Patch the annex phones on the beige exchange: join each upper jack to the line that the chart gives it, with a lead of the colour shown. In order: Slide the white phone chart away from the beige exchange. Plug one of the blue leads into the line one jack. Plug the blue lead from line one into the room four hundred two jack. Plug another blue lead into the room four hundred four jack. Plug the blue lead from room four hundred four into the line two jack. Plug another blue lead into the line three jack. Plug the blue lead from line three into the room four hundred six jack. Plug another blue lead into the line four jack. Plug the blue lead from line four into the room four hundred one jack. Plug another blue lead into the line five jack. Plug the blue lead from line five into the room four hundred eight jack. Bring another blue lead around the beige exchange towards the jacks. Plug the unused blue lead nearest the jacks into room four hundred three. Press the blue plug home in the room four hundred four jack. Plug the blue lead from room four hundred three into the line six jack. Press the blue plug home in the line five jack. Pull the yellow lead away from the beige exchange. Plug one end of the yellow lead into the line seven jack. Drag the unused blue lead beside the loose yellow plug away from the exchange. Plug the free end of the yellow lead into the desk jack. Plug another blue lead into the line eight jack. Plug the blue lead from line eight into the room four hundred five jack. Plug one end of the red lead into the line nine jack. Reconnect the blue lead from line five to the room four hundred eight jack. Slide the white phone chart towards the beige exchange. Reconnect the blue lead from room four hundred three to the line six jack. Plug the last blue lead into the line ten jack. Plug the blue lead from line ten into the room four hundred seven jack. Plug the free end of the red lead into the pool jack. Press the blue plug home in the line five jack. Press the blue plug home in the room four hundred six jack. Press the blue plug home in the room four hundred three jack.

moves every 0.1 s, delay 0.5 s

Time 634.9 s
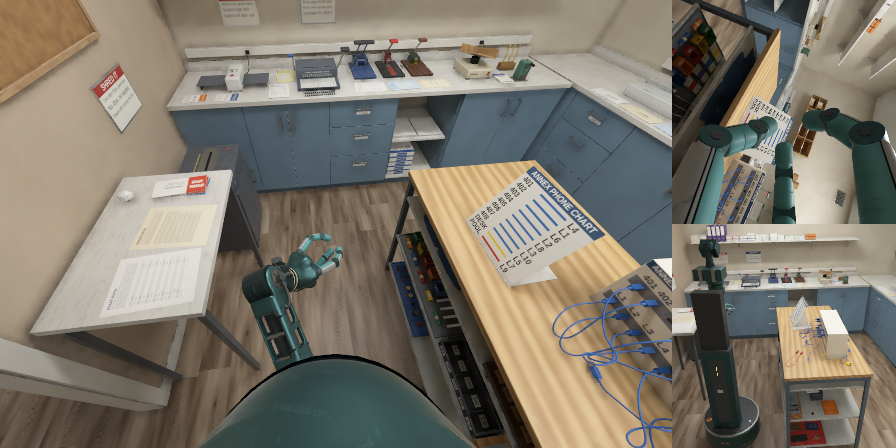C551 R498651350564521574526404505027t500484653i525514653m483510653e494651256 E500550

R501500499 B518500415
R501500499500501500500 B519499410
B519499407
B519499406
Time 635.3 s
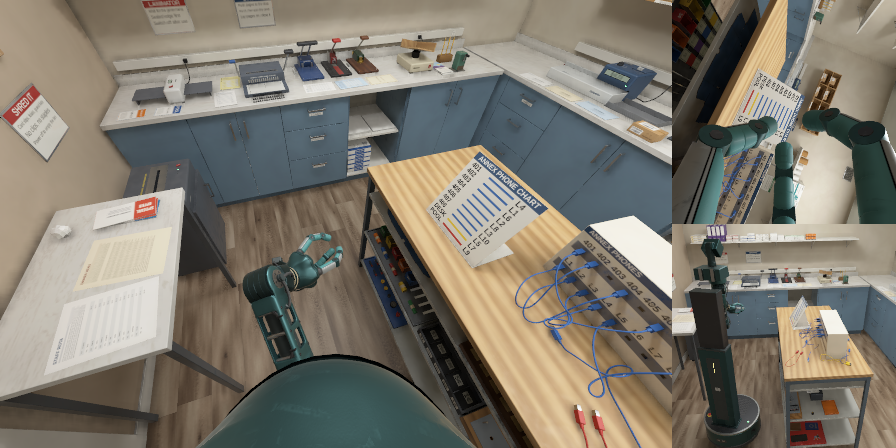C551 R498651350564521574526404505027t500484653i525514653m483510653e494651255 E500550

B520499406
B520499404
B520499403
R501500500 B520499404
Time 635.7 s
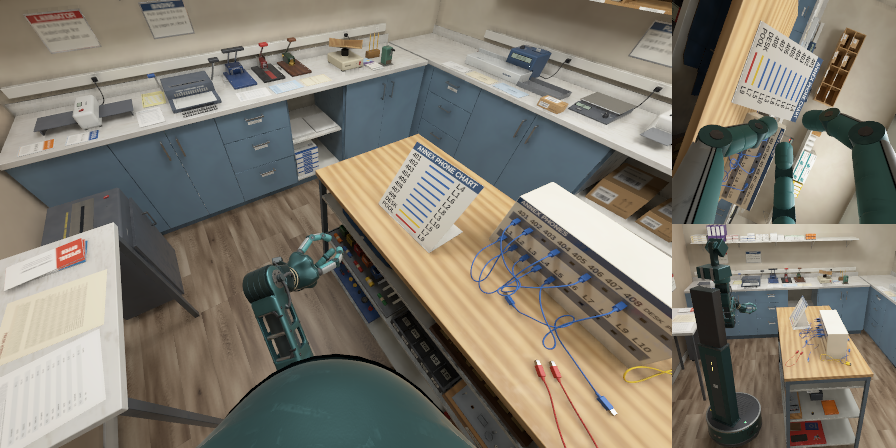C551 R498651350564521574526404505027t500484653i525514653m483510653e493651256 E500550

B520499406
B520499407
B519499409
B519499411
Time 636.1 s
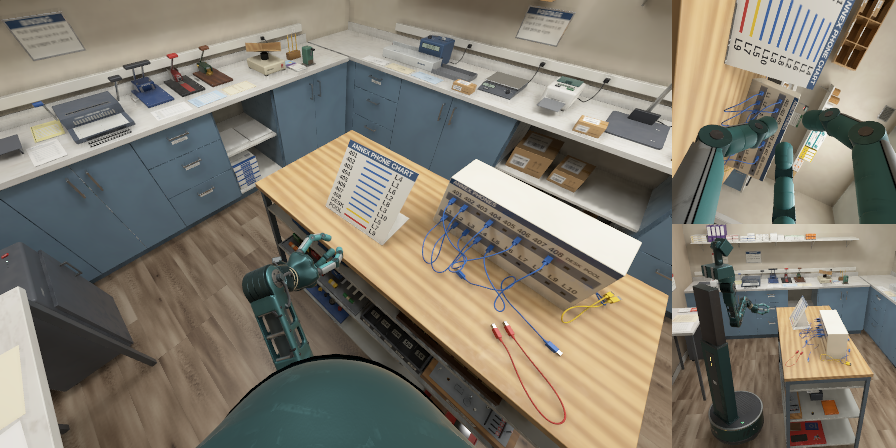C551 R498651350564521574526404505027t500484653i525514653m483510653e493651255 E500550

B518499415
B517499420
B515499425
B515499430
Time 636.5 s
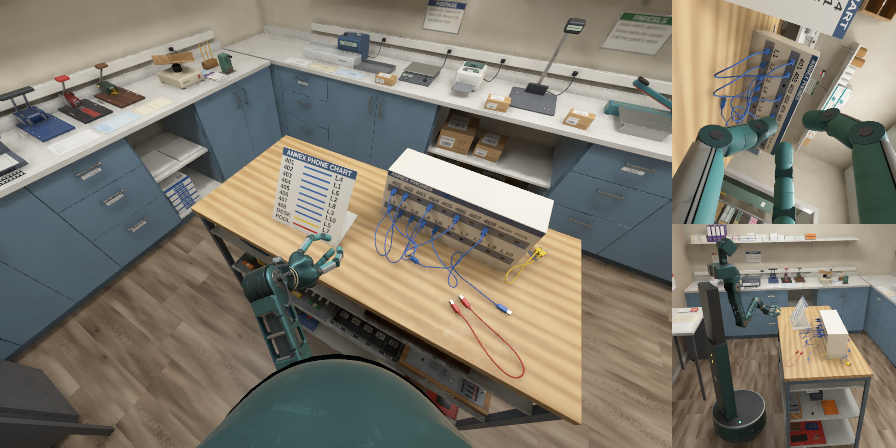C551 R498651350564521574526404505027t500484653i525514653m483510653e493651255 E500550

R499499499 B514499436
B513499442
B511499449
B510499456
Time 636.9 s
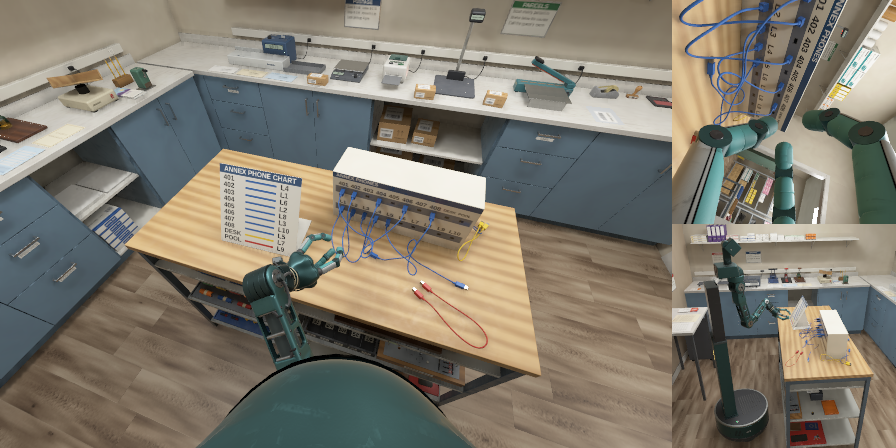C551 R498651350564521574526404505027t500484653i525514653m483510653e493651256 E500550

B508499464
B506500471
R499500500500499500500 B505500479
B503500486
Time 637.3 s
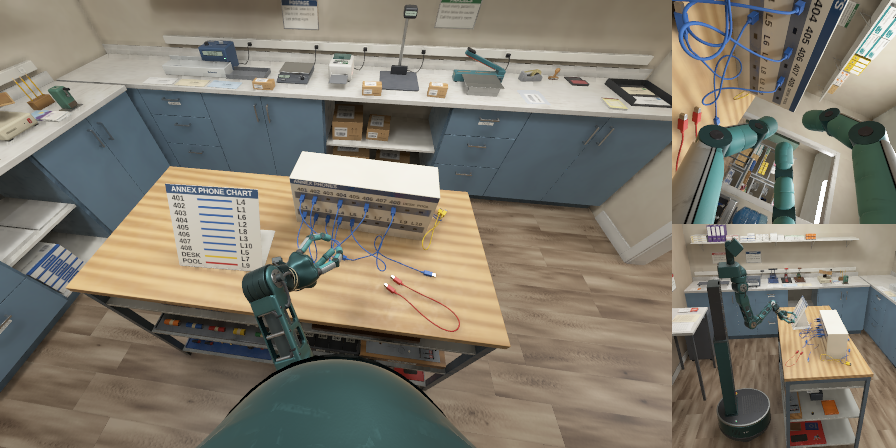C551 R498651350564521574526404505027t500484653i525514653m483510653e493651256 E500550

R499500499 B502500493
hold
hold
hold
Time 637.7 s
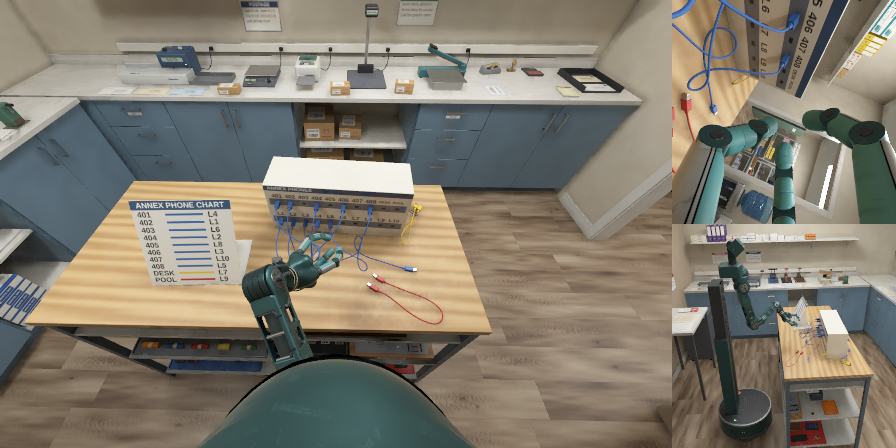C551 R498651350564521574526404505027t500484653i525514653m483510653e494651256 E500550

B502500500
B512500500
B527500499
B537500497
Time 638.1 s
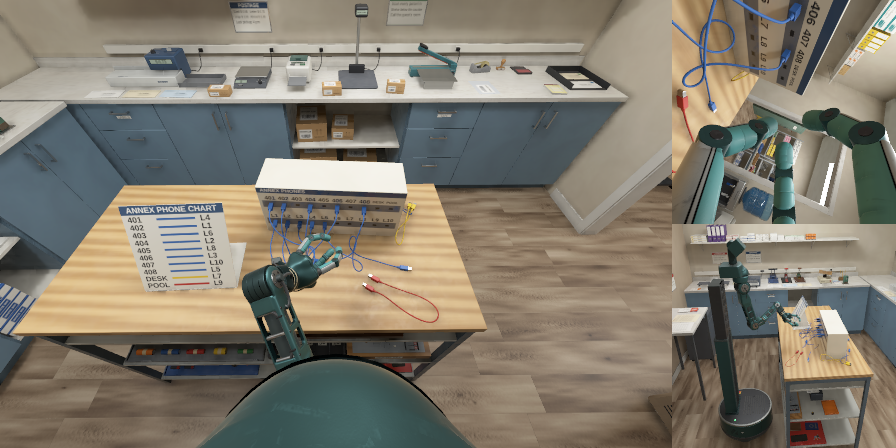C551 R498651350564521574526404505027t500484653i525514653m483510653e494651257 E500550

B537500495
B525500496
hold
hold
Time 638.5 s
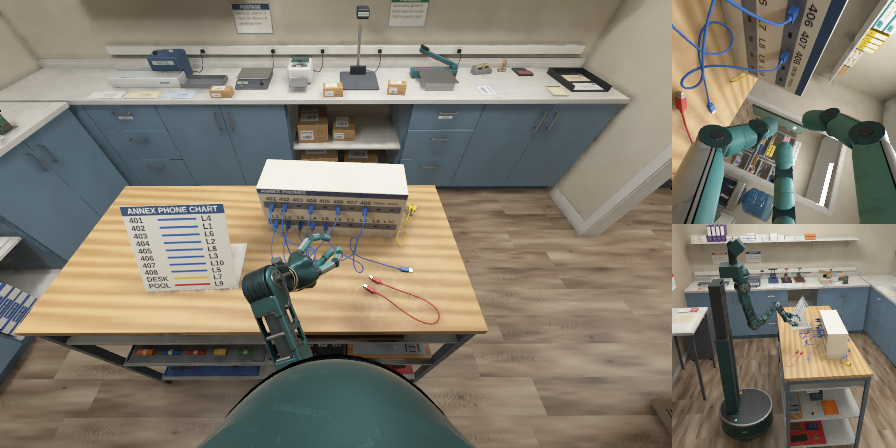C551 R498650351564521574526404505027t500484653i525514653m483510653e494651257 E500550

hold
hold
hold
hold
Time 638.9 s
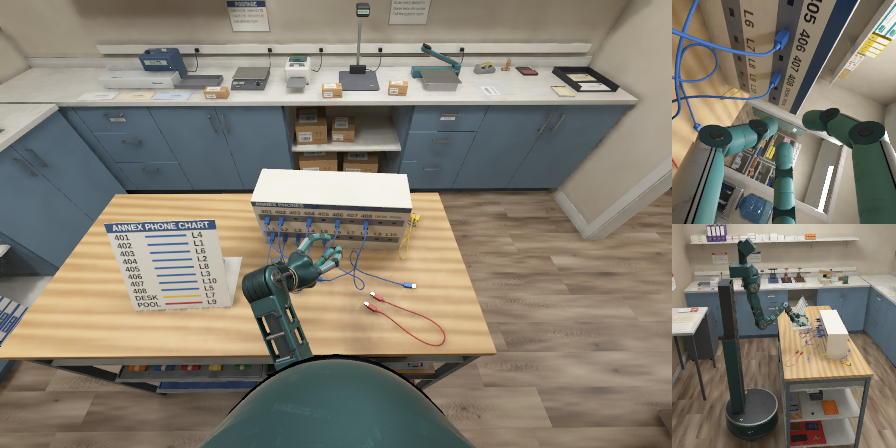C551 R498652349564522574526404506027t500484653i525514653m483510653e494651252 E500550

hold
hold
hold
hold
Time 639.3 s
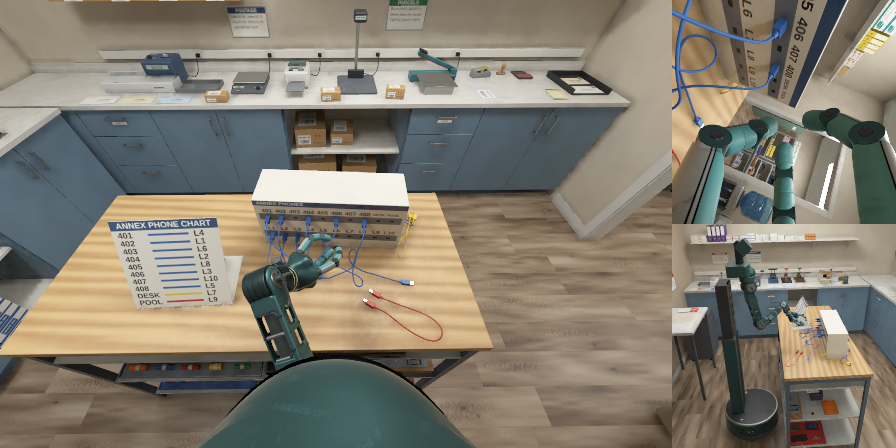C550 R498650351564521574526404504027t500484653i525514653m483510653e494651259 E500550

R505502502498502501500
R510506505495505503500
R517508505492509505500
R522509503490511507500
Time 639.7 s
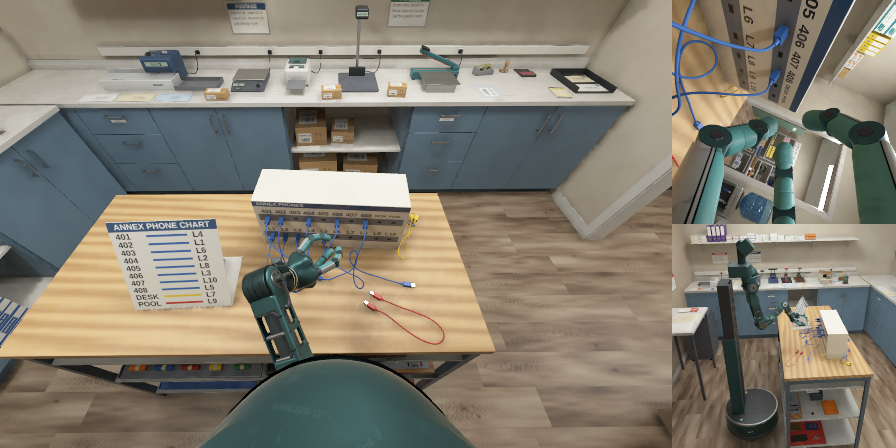C551 R498651350564521574526404505027t500484653i525514653m483510653e494651256 E500550

R527509501490513508500
R530510501490513507500
R533512501491514506500
R536514500493515505500
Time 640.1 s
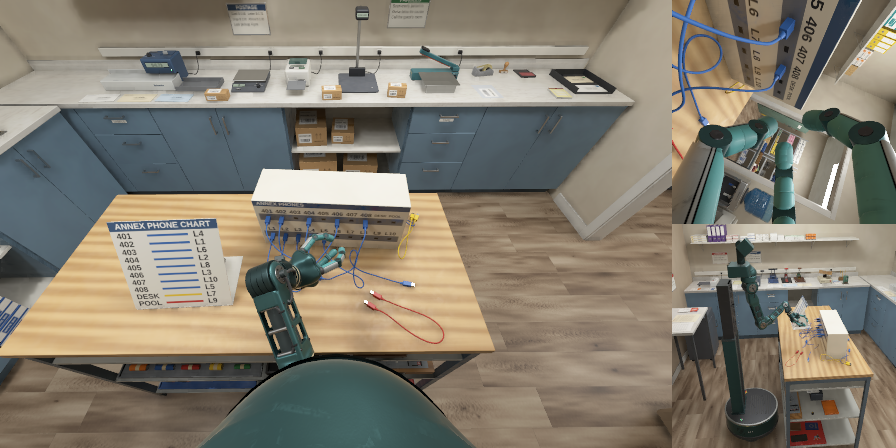C551 R500652351566526570529405508027t500484653i525514653m483510653e494651258 E500550

R538519500495515502500
R538524500496514499500
R536529503495511496500
R533533505493507494500
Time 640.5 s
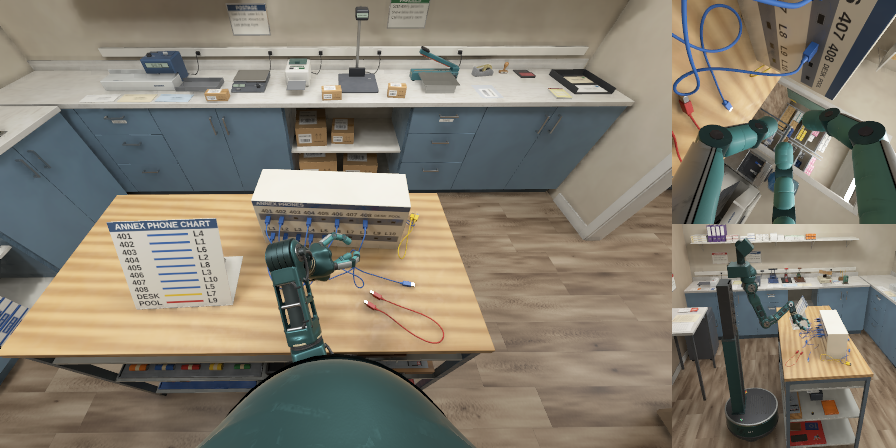C551 R512657352574542553540410515027t500484653i525515653m483510653e494648267 E500550

R530534508489504495500
R528532509485501497500
R525527509483499501500
R523523506483499503500
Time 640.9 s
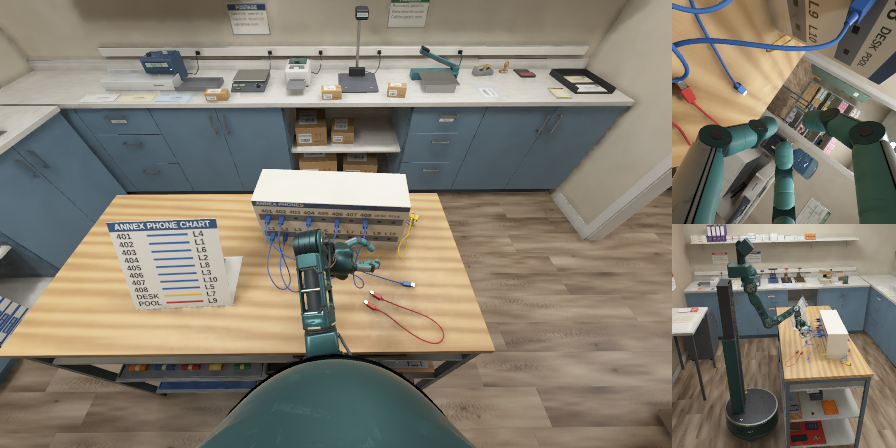C551 R528666351583546533544411513027t500484653i525515653m483510653e497647273 E500550

R521517504483499505500
R520514501483499506500
R518510498484499507500
R518507495484500508500
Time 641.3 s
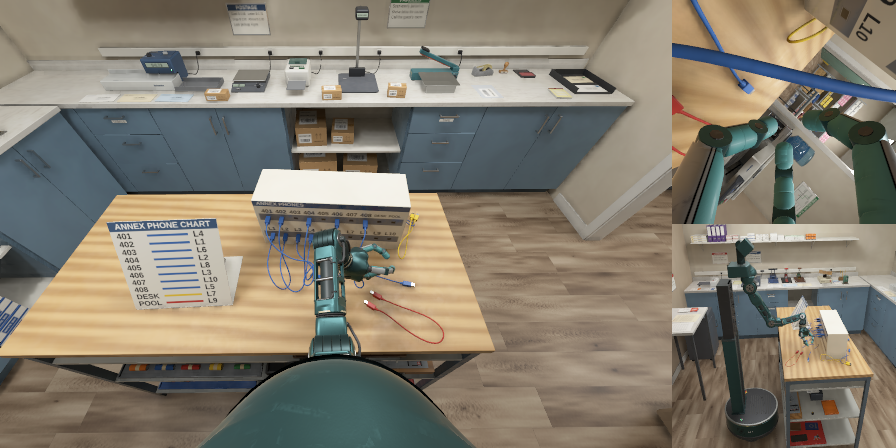C551 R541679354587545520539412526027t500484653i525515653m483510653e500644280 E500550

R517505494484500509500
R516503493485500510500
R512502494489500508500
R507500495493501505500
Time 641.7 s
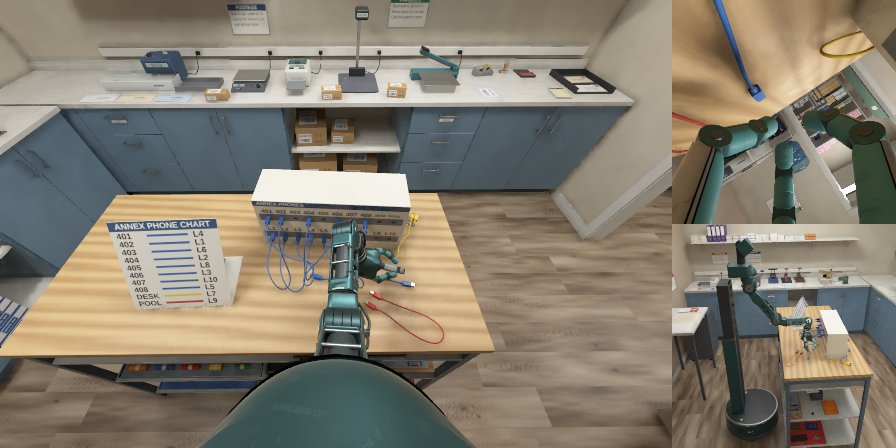C551 R549687355584554509544424547027t500484653i525515653m483510653e504637291 E500550

R503500497497501503500
hold
R500500500500500500500
hold
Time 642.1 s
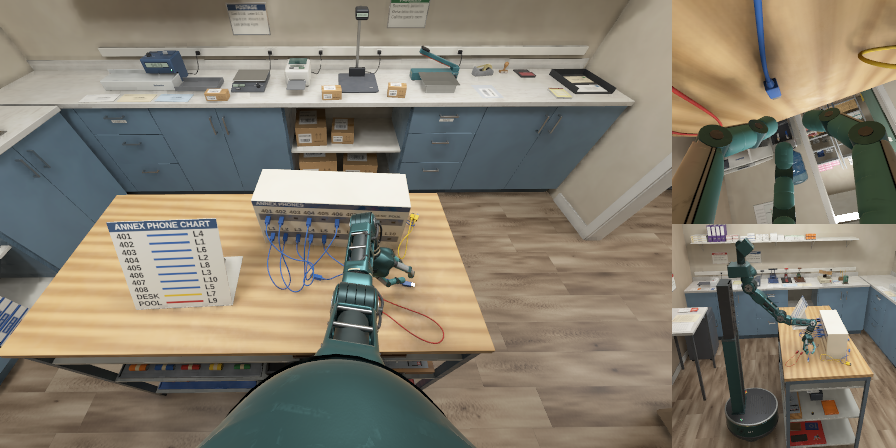C551 R556689352576565496552442562027t500484653i525515653m483510653e511629300 E500550

hold
hold
R500505500e500506499
R500512499e500513499
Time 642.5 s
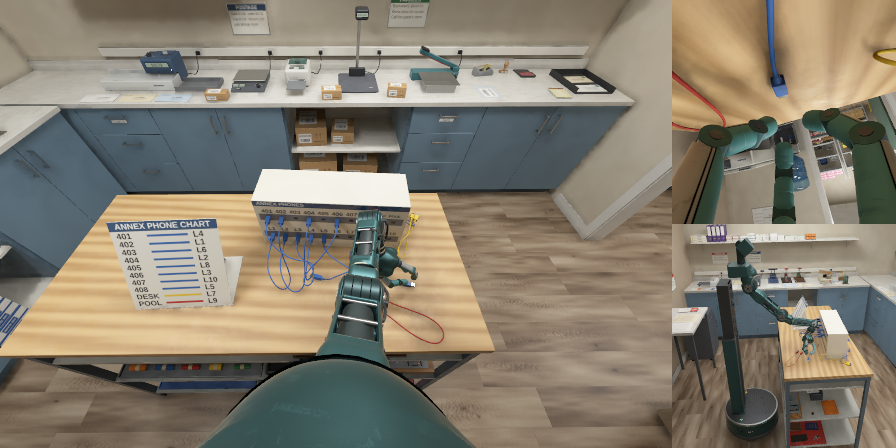C551 R557689351574567493555446564027t500484653i525515653m483510653e513626303 E500550

R500517499e500518499
R500516500e500517500
R500510501
hold
hold
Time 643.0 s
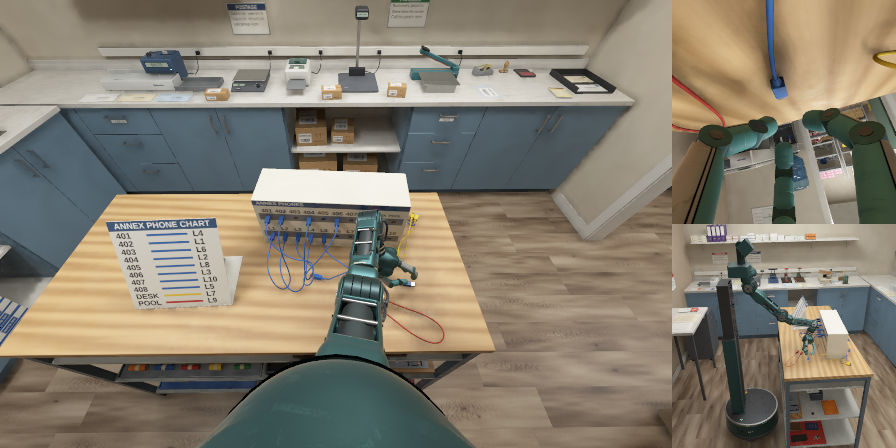C551 R557689351574567493555446564027t500484653i525515653m483510653e513625303 E500550

hold
hold
Rt500504500i502501500
Rt500508500
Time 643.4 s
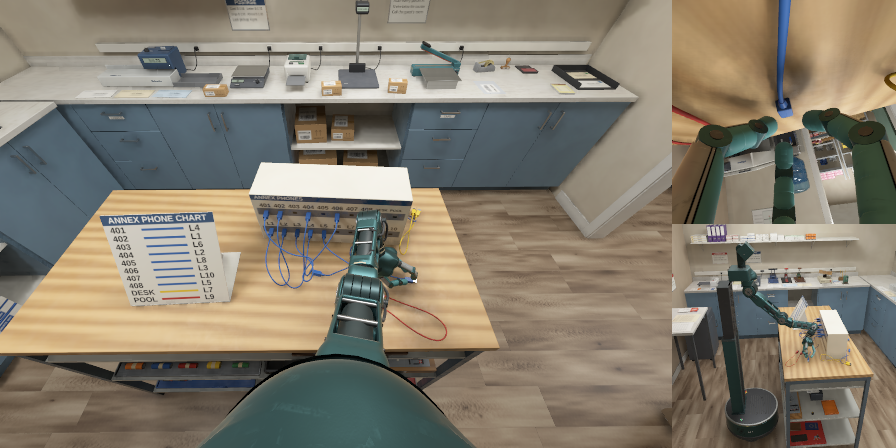C551 R557689351574567493555446564027t500484653i525515653m483510653e513626303 E500550

hold
hold
hold
hold
hold
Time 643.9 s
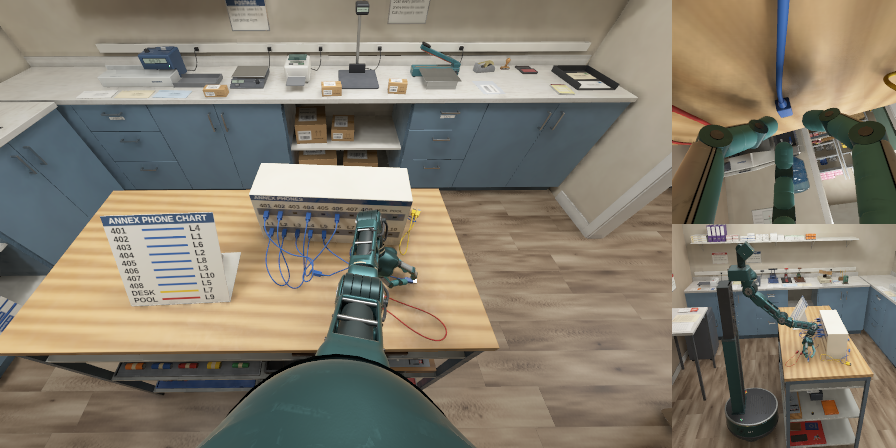C551 R557690351574567493555446564027t500485653i525515653m483510653e513625303 E500550

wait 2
R501501497
R502502495
R502505495
R501507497
R500509498
R500509500
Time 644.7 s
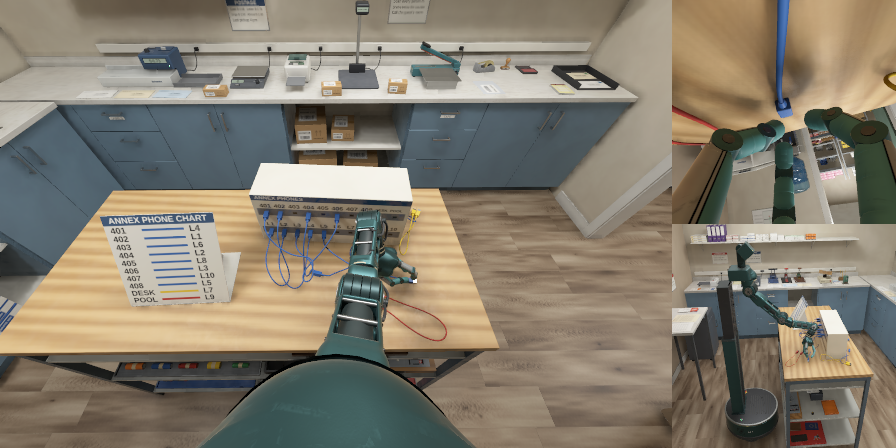C551 R557690351574567493555446564023t500492653i527516653m483510653e513625303 E500550

R500507500
R500505500
R500502501
R500501502
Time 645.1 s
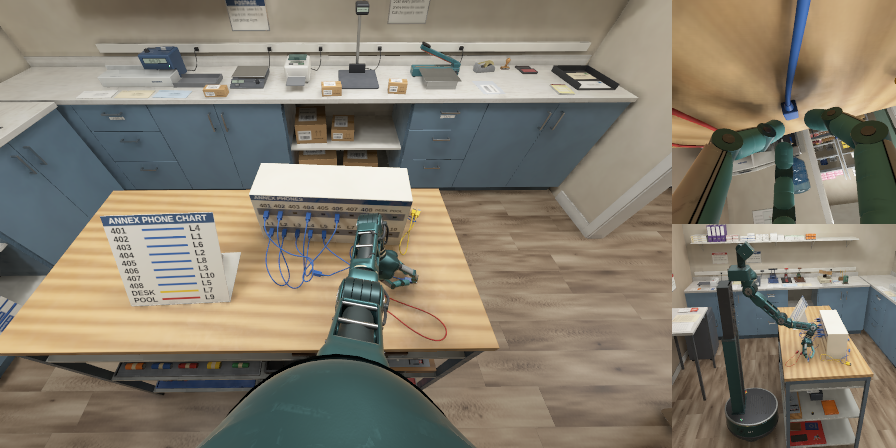C551 R558691350574567493555446564023t500492653i527516653m483510653e513627302 E500550

R500501502
Ri501501500
Ri502501500
Ri504502500
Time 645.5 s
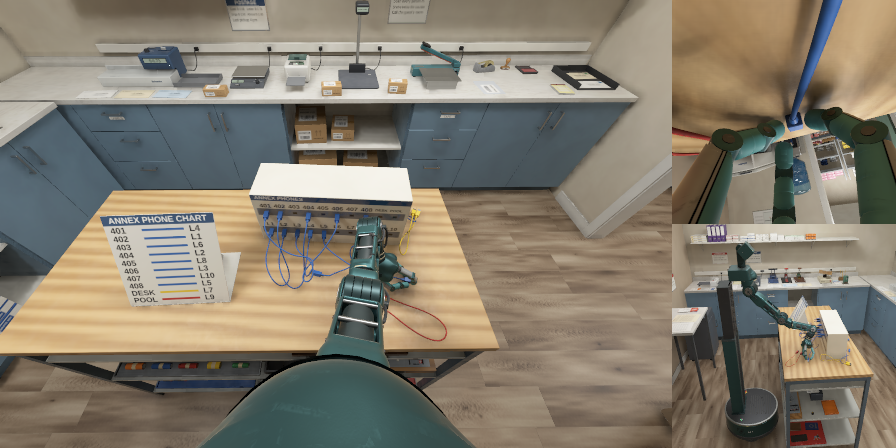C551 R558694349574567493555446564023t500492653i527516653m483510653e513626303 E500550

Ri495497501
Ri491495502
hold
hold
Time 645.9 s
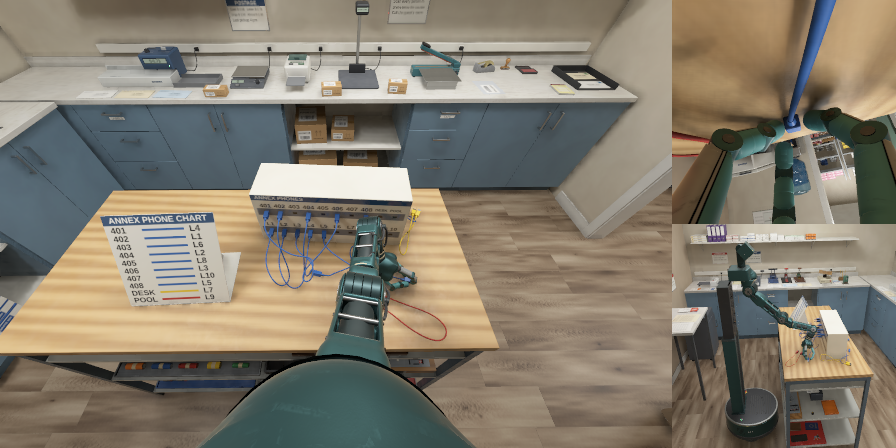C551 R558695350574567493555446564022t500492653i526515652m483510653e514625304 E500550

Rt500501499
hold
Rt500502498
hold
Rt500503498
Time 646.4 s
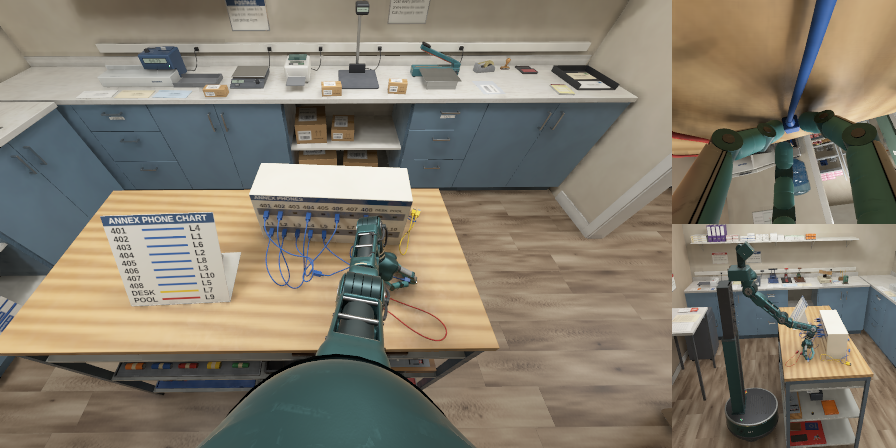C551 R558694350574567493555446564018t500491653i521512654m483510653e514625304 E500550

hold
Rt500503499
Rt500503500
Rt500502501
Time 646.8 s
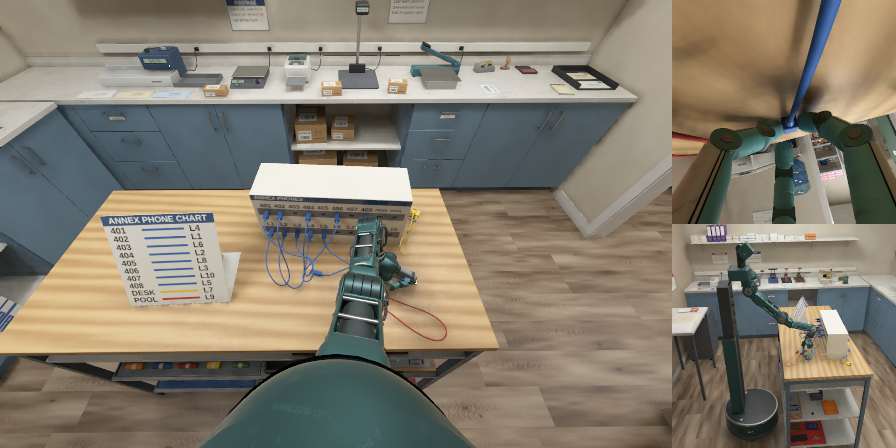C551 R558694350574567493555446564018t500491652i520512655m483510653e514625304 E500550

Rt500502501
hold
Rt500501499
Rt500501498
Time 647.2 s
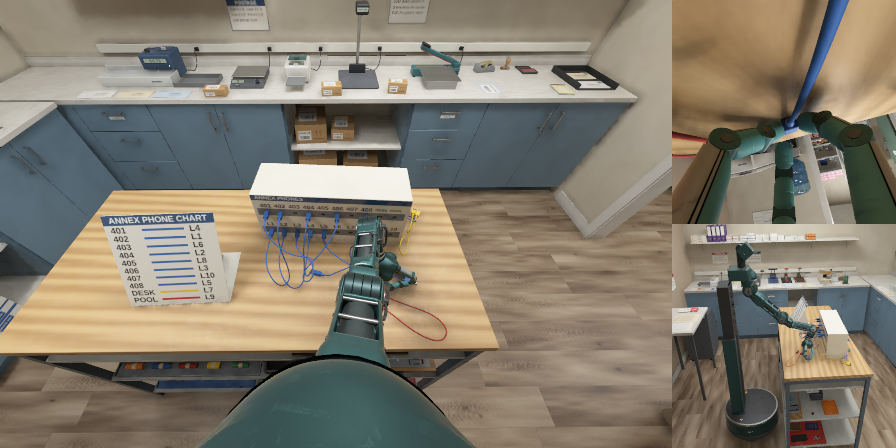C551 R558694350574567493555446564018t500492652i520512655m483510653e514625304 E500550

Rt500501496
R501500499t500501496
R501499499
Rt500501500
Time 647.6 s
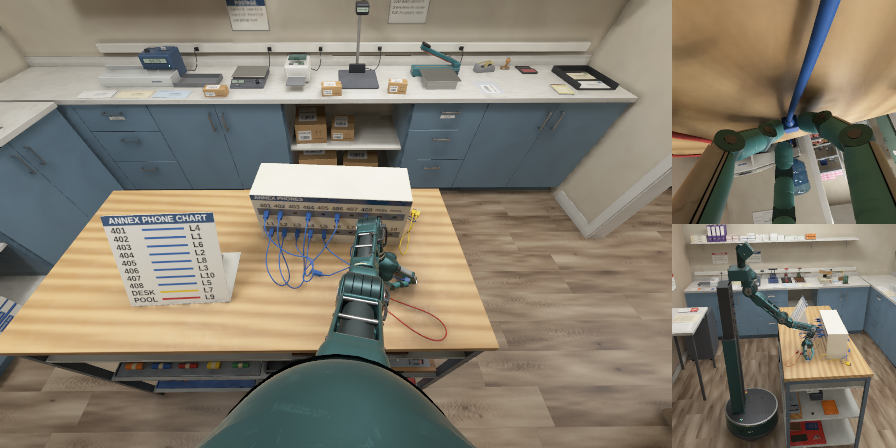C551 R558694350574567493555446564018t500492654i520512655m483510653e514625304 E500550

Rt500501502
Rt500505501
Rt500507500
Rt500506501
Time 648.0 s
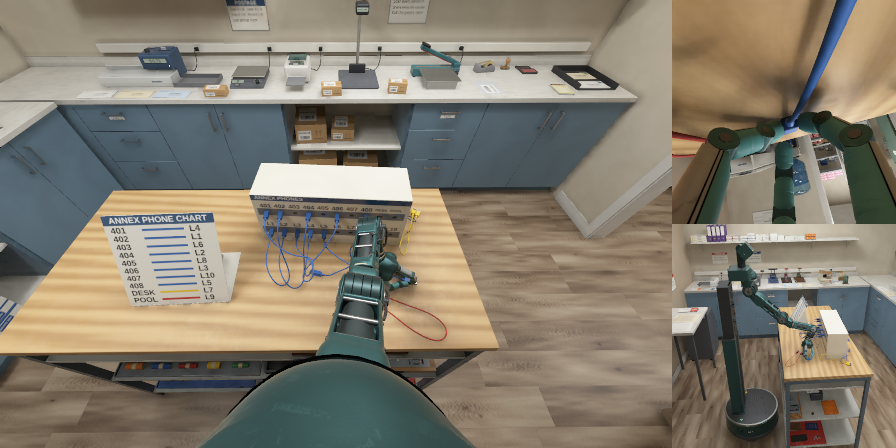C551 R558694350574567493555446564018t500491651i520512655m483510653e514625304 E500550

Rt500503501
Rt500500499
Rt500494497i487492497
Rt500490498i485491495
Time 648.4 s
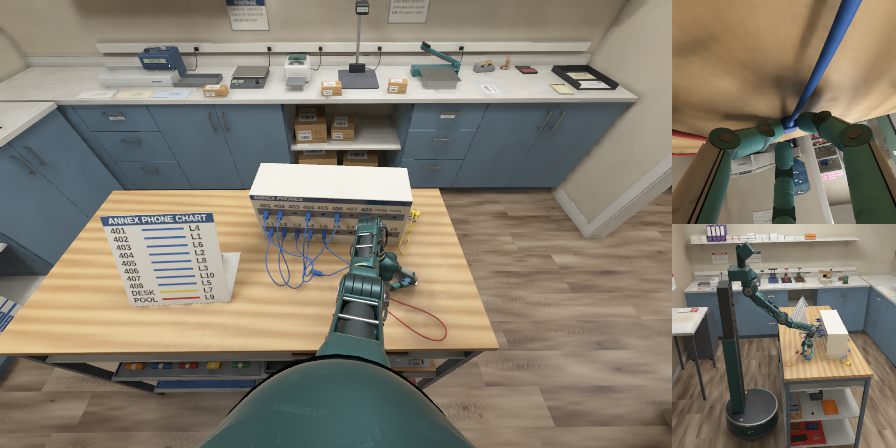C551 R558694350574567493555446564018t500491652i520512655m483510653e513625304 E500550

Rt500490497
R500500500t500497497
Rt500505499
Rt500511500
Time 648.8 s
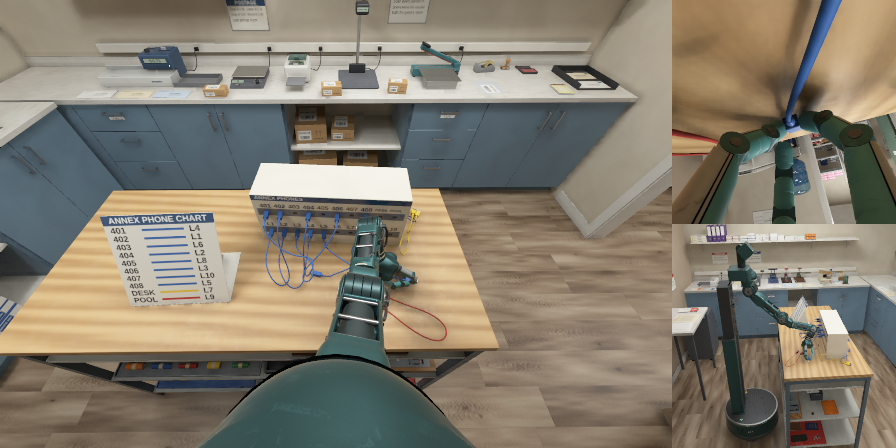C551 R558694350574567493555446564017t500494654i521512655m483510653e514625304 E500550

Rt500511500
hold
hold
hold
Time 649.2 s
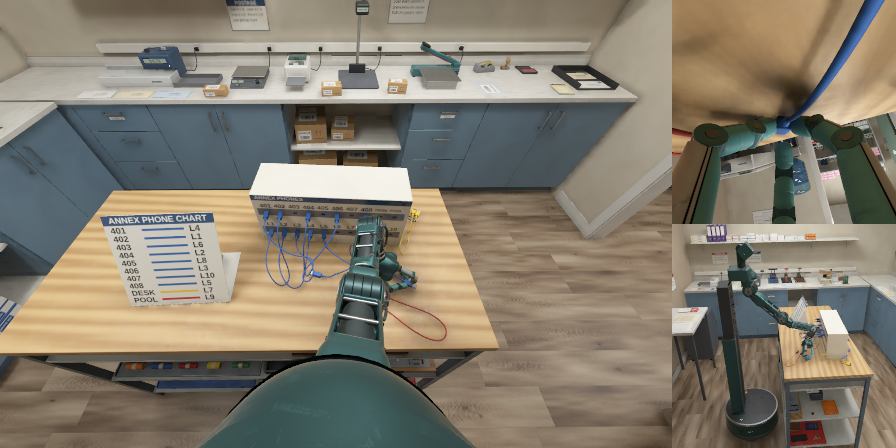C551 R558694350574567493555446564018t500483650i513508654m483510653e514625304 E500550

hold
R500496500e500499498
R500488500e500491498
R500479500e500484498
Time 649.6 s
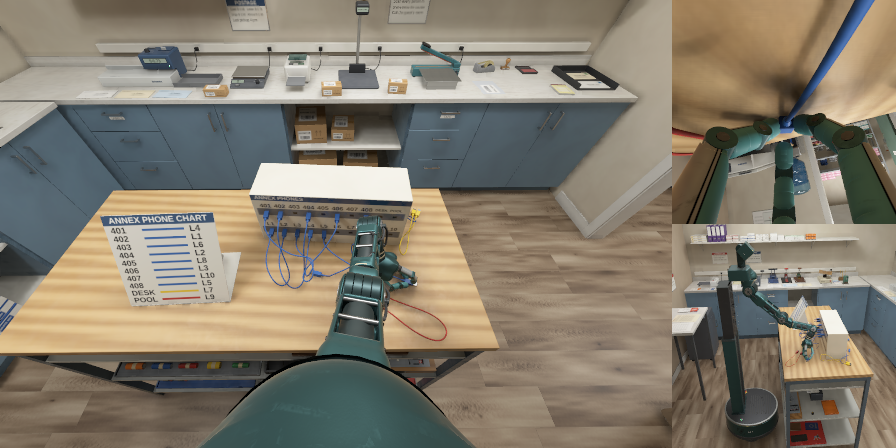C551 R558694350574567493555446564017t500488653i516509655m483510653e514625304 E500550

R500475500e500480498
R500476499e500480498
R500482500e500477501
R500490500e501482502
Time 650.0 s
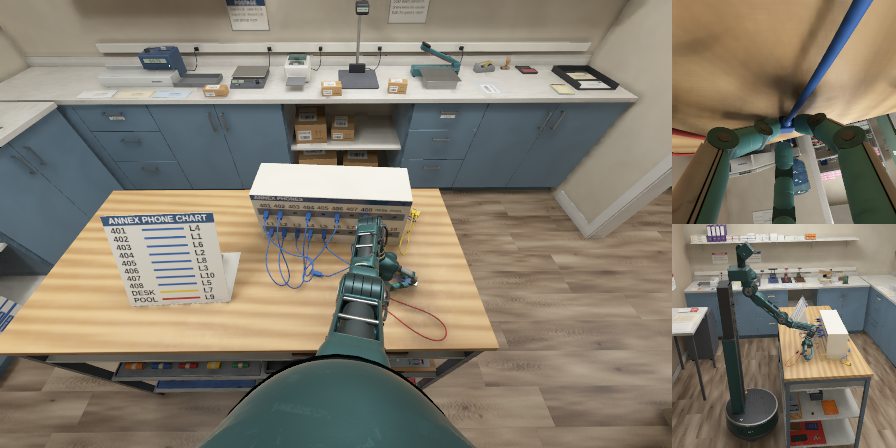C551 R558694350574567493555446564017t500488653i516509655m483510653e514625304 E500550

hold
hold
hold
hold
